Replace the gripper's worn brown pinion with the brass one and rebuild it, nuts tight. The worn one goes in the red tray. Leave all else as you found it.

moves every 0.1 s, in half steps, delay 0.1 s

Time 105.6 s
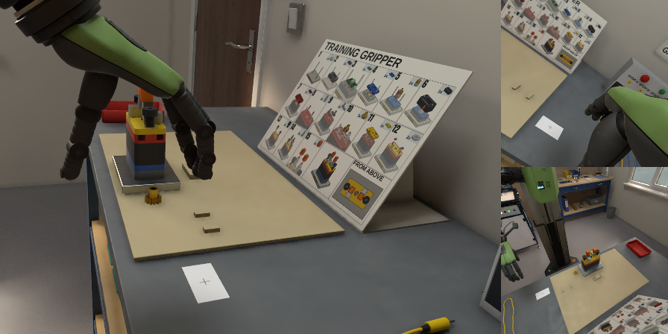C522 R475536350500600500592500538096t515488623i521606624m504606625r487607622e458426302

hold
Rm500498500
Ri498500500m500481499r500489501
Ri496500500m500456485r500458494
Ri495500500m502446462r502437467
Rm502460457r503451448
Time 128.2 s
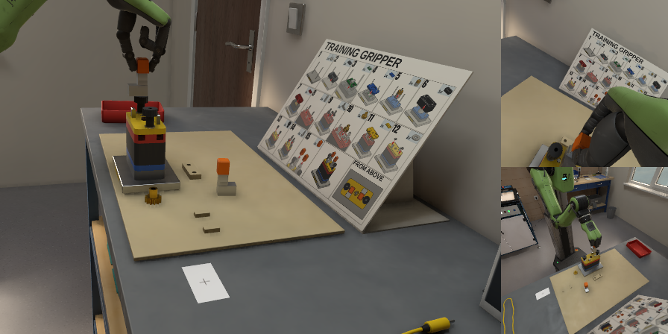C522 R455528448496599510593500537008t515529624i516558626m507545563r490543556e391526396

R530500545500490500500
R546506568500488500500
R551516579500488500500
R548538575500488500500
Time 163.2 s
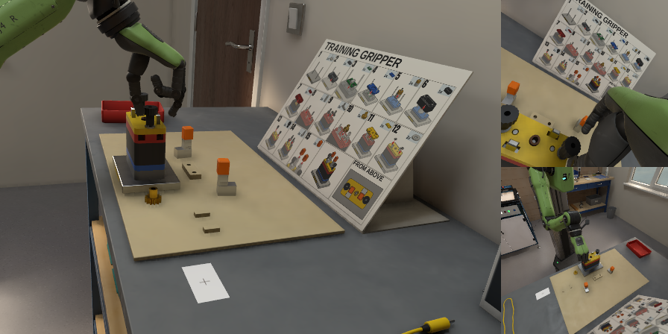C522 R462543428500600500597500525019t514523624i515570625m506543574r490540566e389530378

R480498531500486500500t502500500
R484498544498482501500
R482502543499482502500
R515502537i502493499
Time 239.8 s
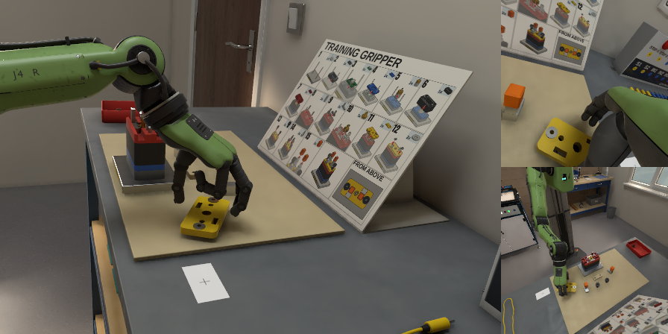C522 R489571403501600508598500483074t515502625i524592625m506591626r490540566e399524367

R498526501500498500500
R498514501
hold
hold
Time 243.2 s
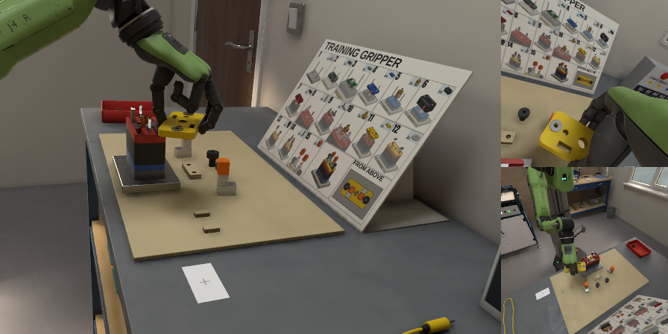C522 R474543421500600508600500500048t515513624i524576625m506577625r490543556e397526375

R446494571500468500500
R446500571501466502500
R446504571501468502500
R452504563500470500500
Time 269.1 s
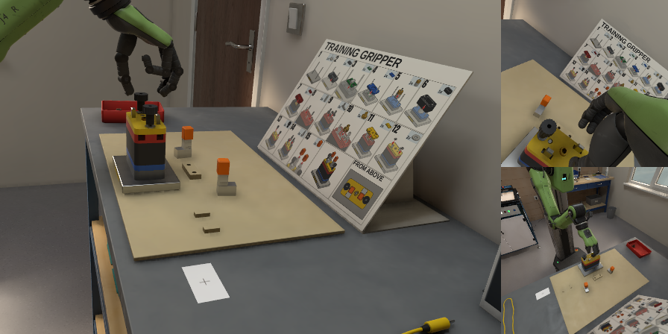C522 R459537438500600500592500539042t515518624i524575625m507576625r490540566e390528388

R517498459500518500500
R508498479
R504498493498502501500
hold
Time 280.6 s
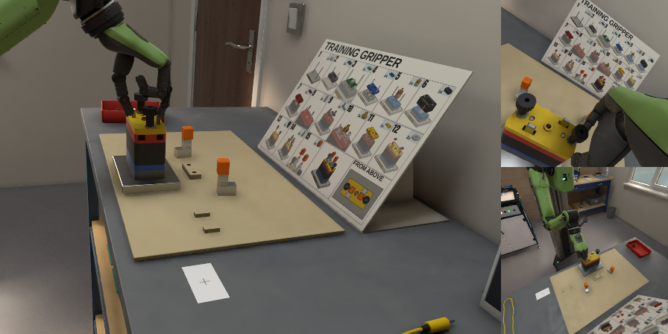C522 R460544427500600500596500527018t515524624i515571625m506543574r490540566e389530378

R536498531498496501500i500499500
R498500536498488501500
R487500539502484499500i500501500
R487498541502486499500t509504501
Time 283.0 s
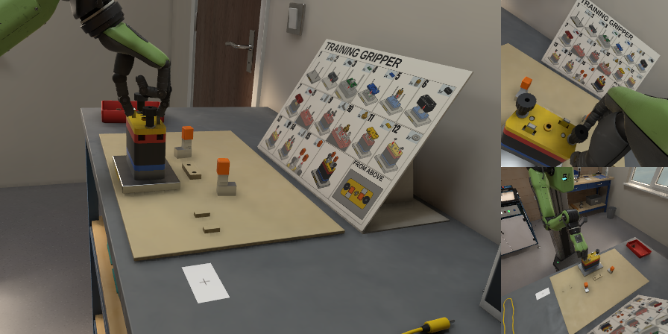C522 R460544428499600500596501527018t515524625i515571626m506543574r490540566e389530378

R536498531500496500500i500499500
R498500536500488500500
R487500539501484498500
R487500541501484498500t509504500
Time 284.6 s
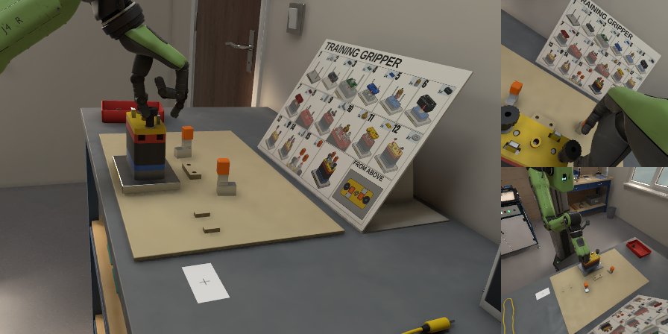C522 R465544433499600500595501532022t508519624i515570625m506543574r490540566e391528384

R467498521501488498500t510508500
R444502494t508511499
R466502471500504500500t502504499
R501498462500514500500t499500500
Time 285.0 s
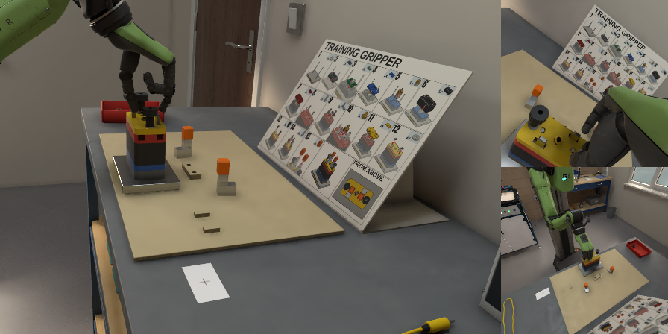C522 R457544435500600500592500538016t518525624i515570625m506543574r490540566e386531383

R513500461501518502500t497498500
R511502459499518502500i499495499
R533500479498512501500i499493499
R557498510
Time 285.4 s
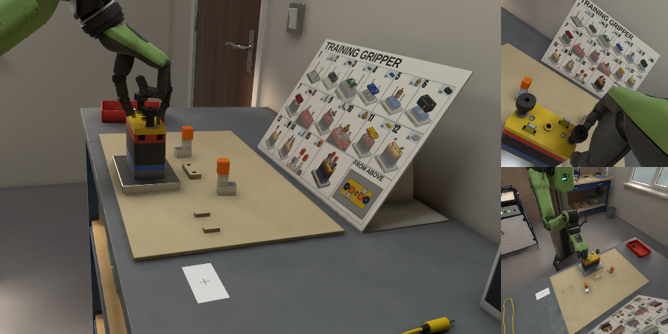C522 R460544428499600500596501527018t515524624i515571625m506543574r490540566e389530378

R536498529500496500500i500499500
R498500536500488500500
R487500541501484498500
R489498541501484498500t508505500
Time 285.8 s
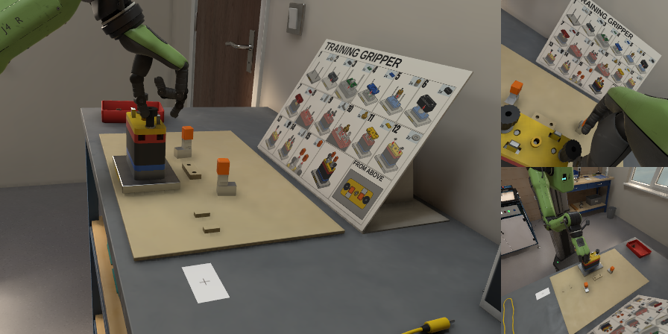C522 R465544433499600500595501532022t508519624i515569625m506543574r490540566e391528384

R465498521502488499500t511509500
R444500496t510512500
R465502473500504500500t502504500
R501498462500514500500t498499500
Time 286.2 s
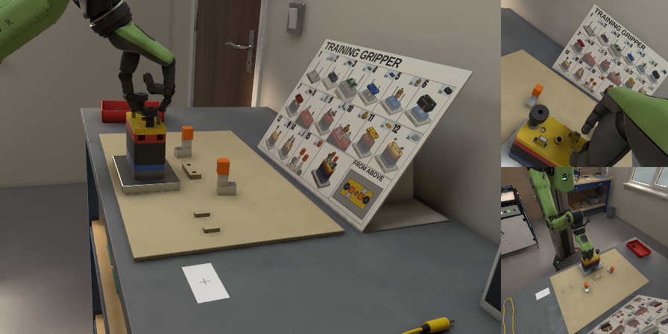C522 R457544435500600500593500538016t518526624i515569625m506543574r490540566e385531383

R513498459500518500500t497498500
R506502458498516501500
R508506485499506502500i499493499
R516504518500494500500i500494499
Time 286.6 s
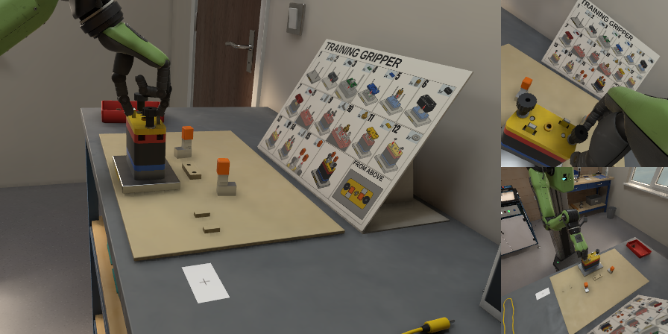C522 R459544428500600500596500528019t515524624i515572626m506543574r490540566e387531378

R516502531500492500500
R510502520i500499500
R504502507500498500500
Ri500501500
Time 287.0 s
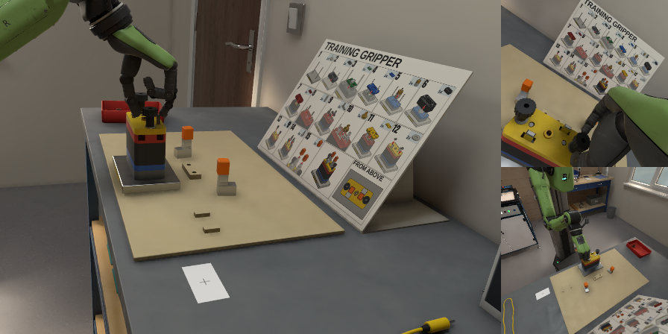C522 R462544432500600500595500532017t515524624i515569625m506543574r490540566e389530382

hold
hold
hold
hold
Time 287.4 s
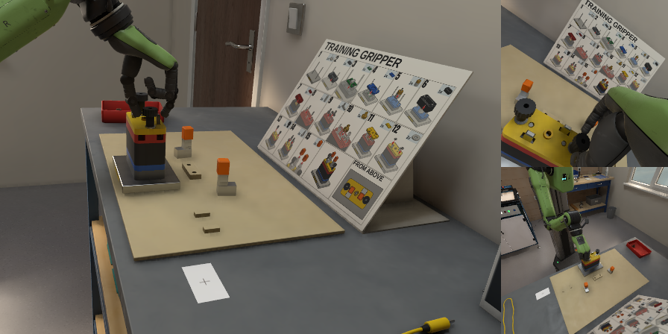C522 R461544432500600500595500532018t515524624i515570625m506543574r490540566e388530382

Rt500504500i500497500
Rt500505500i500496500
Rt500505500
Rt500499500i500496500
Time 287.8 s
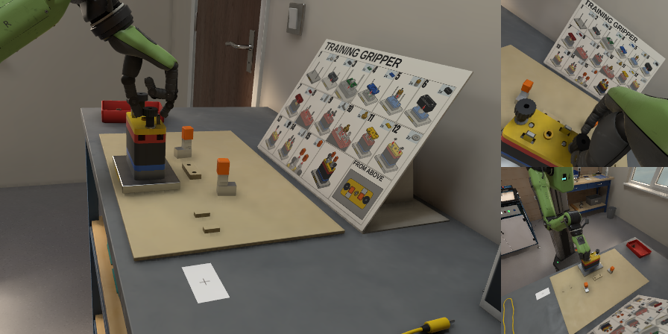C522 R461544432500600500595500532014t515527625i515567625m506543574r490540566e388530382

Ri500496500
Ri500496500
Ri500496500
Rt500505499i500497499r500500499
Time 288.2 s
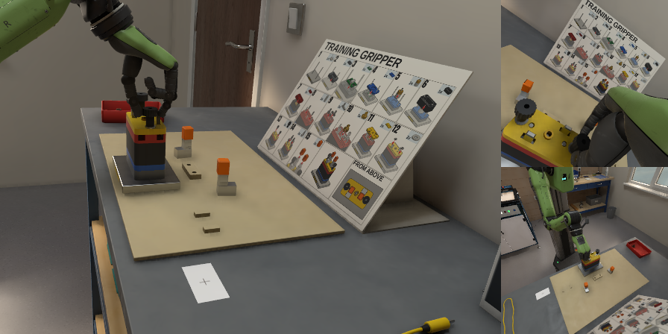C522 R462544432500600500595500532013t515525625i515563626m506543574r490540566e388530382

Rt501512497i501491497m500500498r500500497
Rt501518495i502485495m500500497
Rt501518495m500500497r500500497
Ri503484495m500500497r500500497
Rm500500497r500500497
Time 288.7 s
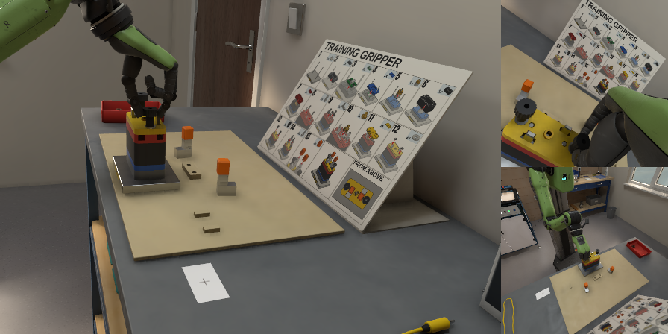C522 R461544432500600500595500532010t515528624i515562625m506544571r490540563e388530382

Rm500500497r500500497
Rm500500497r500500497
hold
Rt502517495m500500497r500501498
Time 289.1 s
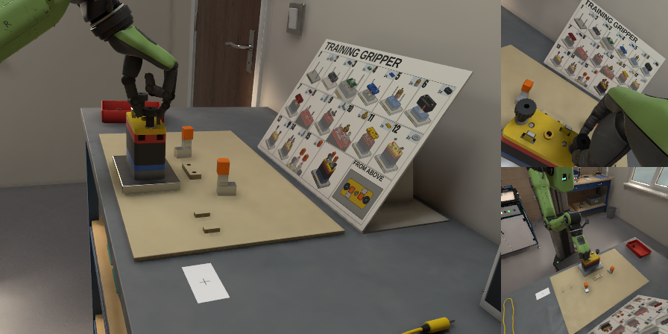C522 R461544432500600500595500532010t515528624i516562625m506544567r490540559e388530382

hold
Rm500500497r500501498
hold
hold
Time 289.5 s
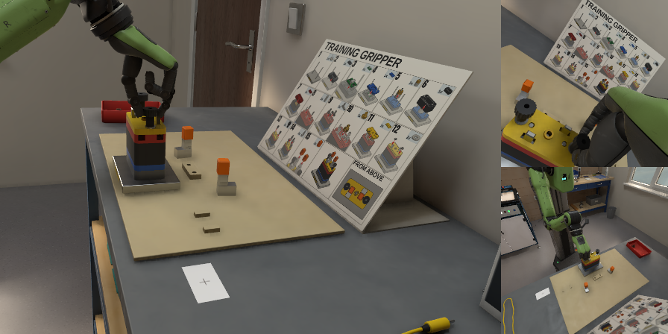C522 R461544432500600500595500532010t515528624i516562625m506544563r490542556e388530382

Rm500501499r499502499
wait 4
Rt501509497i501491497m500500501r500500501
Rt500496500i500504500m500500502r500499502
Rt498496500i502505500m500500503r500499502
Rt493498500i507503500m500500503r500499502
Rt488502500i512498500r500500502
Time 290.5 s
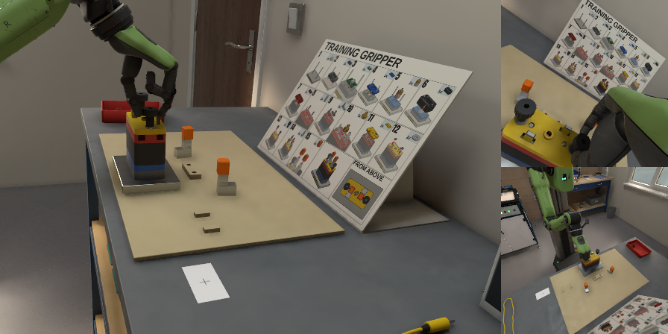C522 R461544432500600500595500532016t514525624i518566625m506545565r489542557e388530382

Rt486507500i513493500m500500502r500500502
Rt491508500i508492500
Rt500510500i500490499r500500501
Rt510514499i493486496m500500501
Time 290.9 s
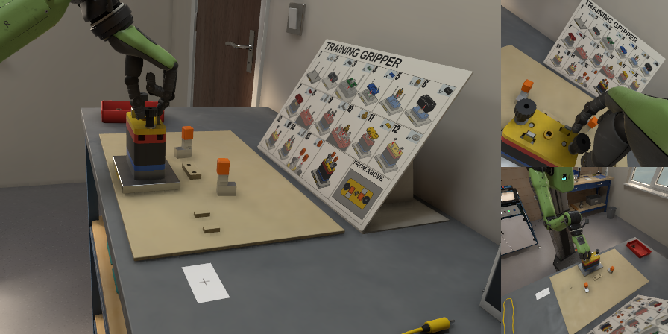C522 R461544432500600500595500532006t499531624i532559625m506545568r489542560e388530382

Rt513516498i490483494r500500501
Rt515510499i492488495
Rt515509498m500500501
Rt516510497
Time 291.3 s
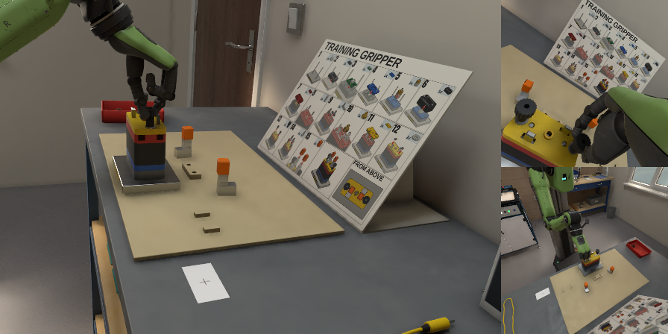C522 R461544432500600500595500532001t502534624i527556625m506545568r489542561e388530382

Rt516512496i494487493
Rt515514496i493487493
Rt515515495
Rt515516494r500500501
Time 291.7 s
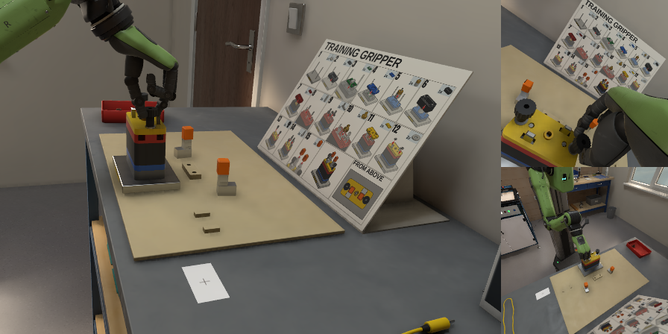C522 R461544432500600500595500532006t506531624i522559625m506545569r489542561e388530382

Ri497484494
hold
Rt507498500i496503500
Rt506495500i499506500
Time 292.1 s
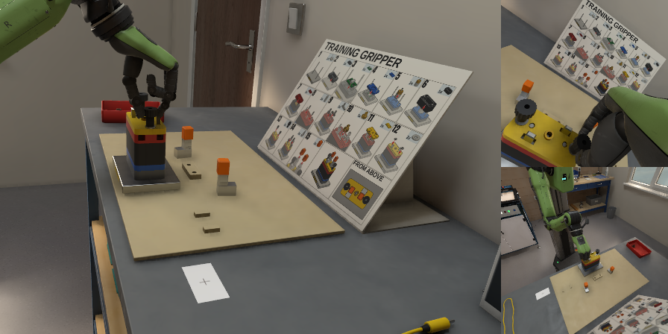C522 R462544433500600500595500533009t511528624i516561625m506545569r489542561e388530382

Rt505495500i500506500
Rt497498500i504503500
Rt489501500i510499500
Rt485506500i514494500
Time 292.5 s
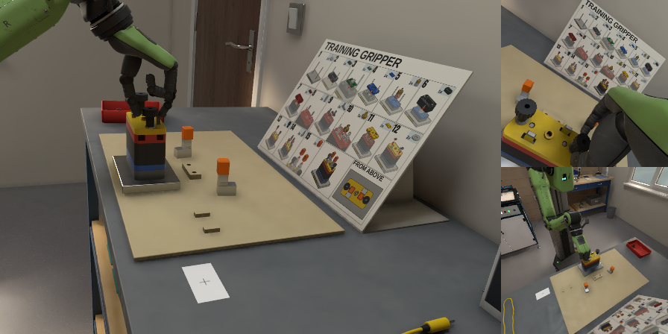C522 R461544432500600500595500532017t513524624i518566625m506545569r489542561e388530382

Rt487508500i512493500
Rt496510500i504491499
Rt507513499i496488497
Rt513516498i491484495
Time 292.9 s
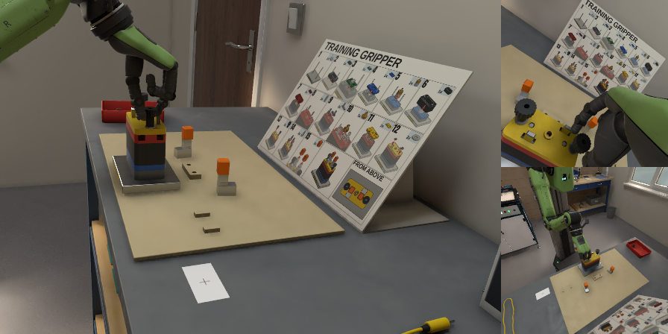C522 R461544432500600500595500532003t500533624i531557625m506545569r489542561e388530382

Rt515510499
Rt515509499
R500500500t515510498i493488494
Rt515511497
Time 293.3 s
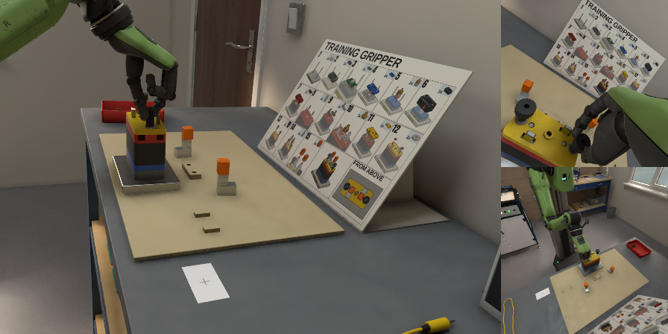C522 R461544432500600500595500532001t503534624i528555625m506545569r489542561e388530382

Rt516512496i493487493
Rt517513495i493487493
hold
Rt517515495
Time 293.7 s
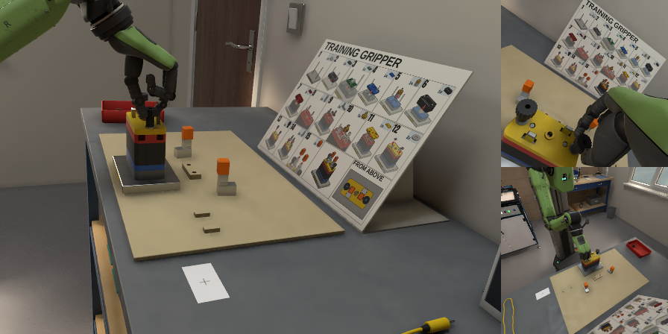C522 R461544433500600500595500533005t504532623i522558625m506545569r489542561e388530382

Rt517517495i498485494
Rt512498501i495503501
Rt512495501i496506500
Rt511494501i497507500
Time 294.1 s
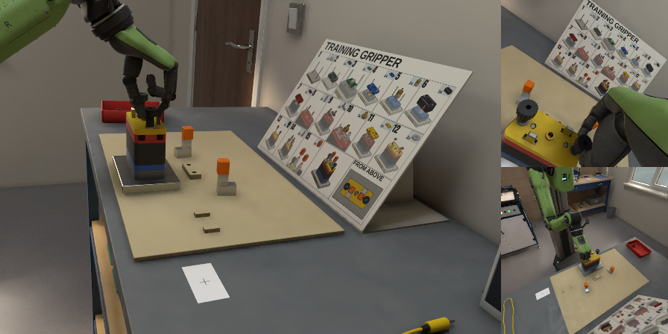C522 R461544433500600500594500533011t508527624i517562626m506545569r489542561e388530382

Rt501497500i501503500
Rt492499500i508501500
Rt486504500i513496500
Rt486508500i514493500
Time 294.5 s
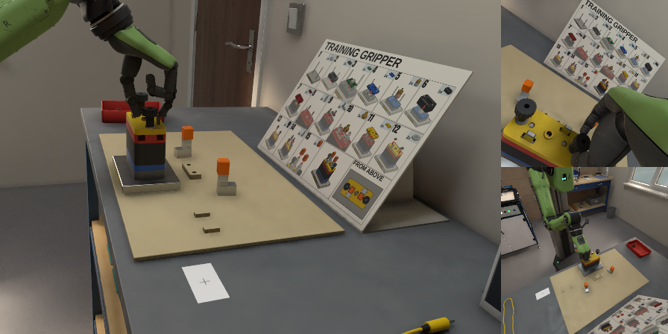C522 R461544432500600500595500532016t510524624i521566625m506545569r489542561e388530382

Rt492509500i508492500
Rt502511499i499489498
Rt511515498i492485495
Rt513515497i490484493
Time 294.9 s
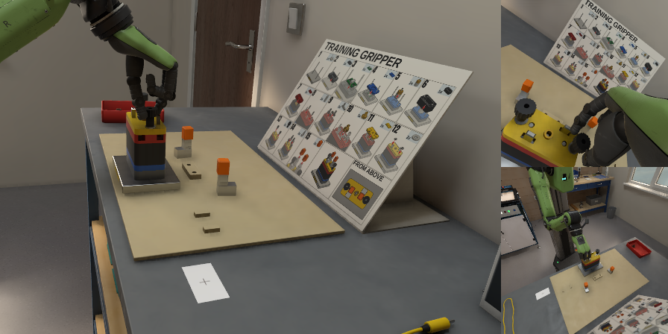C522 R461544432500600500595500532001t502534624i530556625m506545569r489542561e388530382

Rt514509499i492487495
Rt514510498i493487495
Rt515511497i494487494
hold
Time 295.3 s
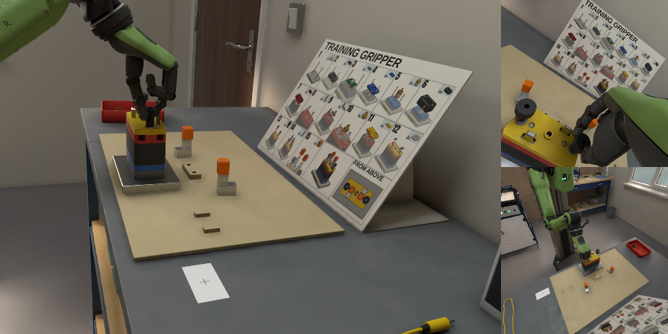C522 R461544432500600500595500532002t503533624i526557625m506545569r489542561e388530382

Rt516513496i494487493
Rt517514495i494486493
hold
Rt517516495i496485494
hold
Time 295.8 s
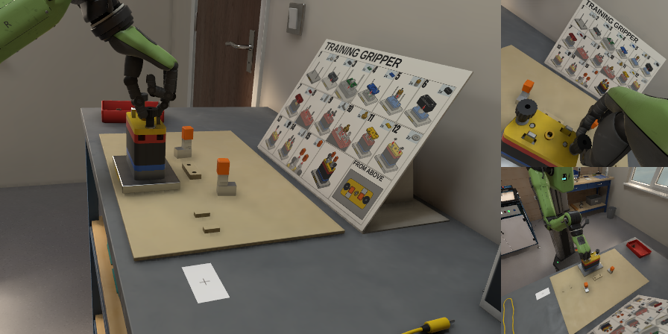C522 R461545433500600500595500533005t504531623i521559625m506545569r489542561e388530382

Rt513512497i498489496
Rt512501500i498499499
Rt512493501i497507500
hold
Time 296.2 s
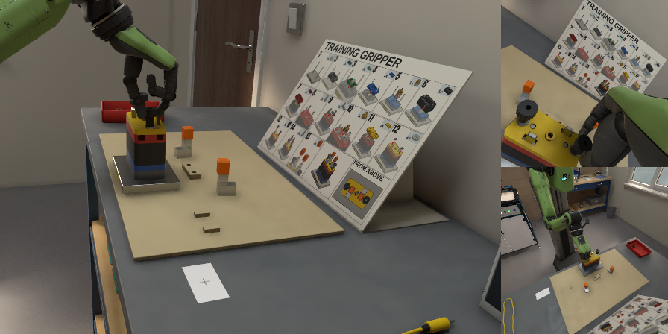C522 R461544433500600500594500533011t507528624i517561625m506545569r489542561e388530382

Ri500504500
Rt500498500
hold
Rt500501500
